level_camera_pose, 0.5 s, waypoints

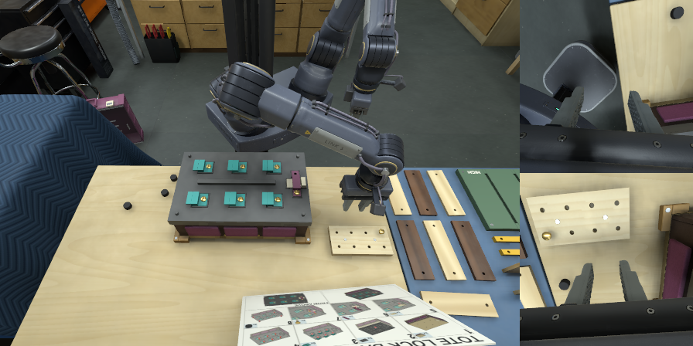R 255 640 352, -1 100 1, -100 -1 2, 32. L 285 568 619, 0 100 0, -27 0 -96, 56. Base. Camera 770, -1 81 59, 100 1 0
R564660338499600501400499502032 L571642405500600500473500404056 B500500500

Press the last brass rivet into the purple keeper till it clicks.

R590677331500600500400500502032
